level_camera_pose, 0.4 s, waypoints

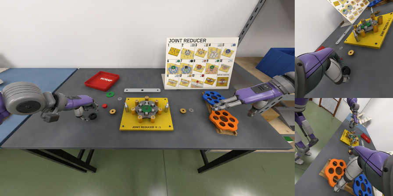R 367 330 244, 2 100 0, -99 2 14, 96, tips 15 -7 124, 27 143 98, 4 133 118, -10 35 63. L -260 382 268, 0 100 0, -50 0 -87, 17, tips 15 -25 124, 15 -69 125, 6 -45 63, -10 -43 56. Base. Head 0 45. Camera 418, 0 71 71, 100 0 0
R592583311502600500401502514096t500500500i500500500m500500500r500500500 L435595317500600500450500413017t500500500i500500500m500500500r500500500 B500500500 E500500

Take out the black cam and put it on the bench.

Rt500499500i500501499r500500501 L435601317500600500450500413002t501490498i501509498r500500501 E501500
